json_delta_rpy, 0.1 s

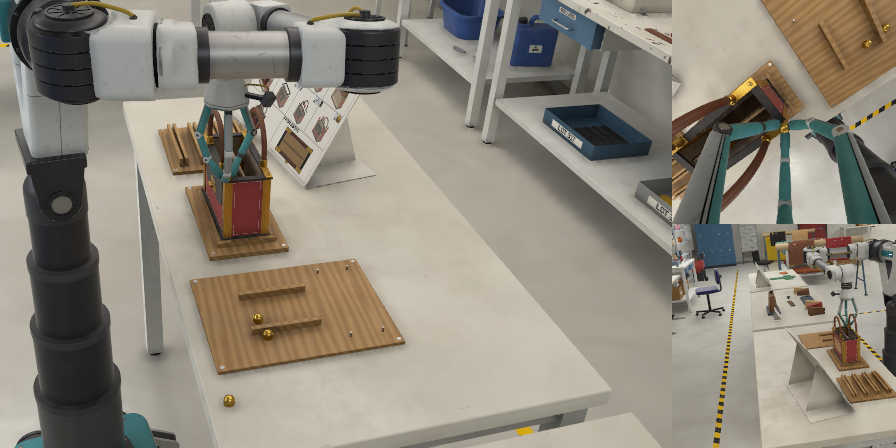R 319 39 159, 0 1 -100, -96 -27 0, 11, tips 0 -12 198, 10 8 198, -8 7 198. Base. Camera -138 -1256 909, 41 75 -53, 90 -43 8

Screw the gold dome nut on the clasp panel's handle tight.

{"arm": {"grip": 0.17, "middle": {"middle_x": -1.0, "middle_y": -0.3, "middle_z": 0.0}}}
